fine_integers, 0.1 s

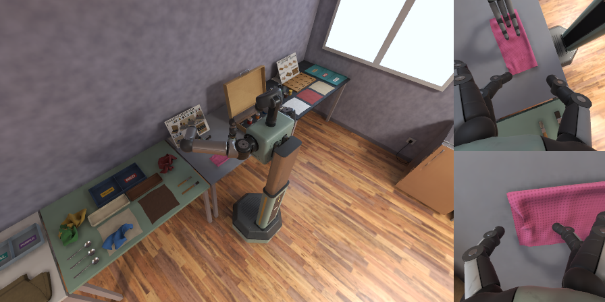R 490 -72 47, 0 4 -100, -1 100 4, 83, tips 0 -53 145, 23 103 129, 0 48 147, -23 102 129. L 489 200 233, -21 -46 -86, -91 40 0, 59, tips 0 39 145, 23 -101 131, 0 -38 147, -23 -101 131. Base. Camera -516 891 1618, 49 -43 -76, -67 -74 -1
48980,-7231,4681,112,-31396,-570,8337,0,-5348,14503,2303,10303,12873,0,4760,14651,-2303,10228,12902,48939,19953,23293,14597,-22373,3905,5930,0,3944,14488,2303,-10060,13100,0,-3756,14672,-2303,-10082,13083,0,0,0

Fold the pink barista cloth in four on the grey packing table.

49027,-7354,4301,111,-31375,-750,7383,0,-4648,14503,2303,10236,12846,0,4260,14651,-2303,10258,12874,48934,19978,23290,14596,-22374,3904,5945,0,3915,14490,2303,-10354,12808,0,-3773,14675,-2303,-10265,12900,4,3,0
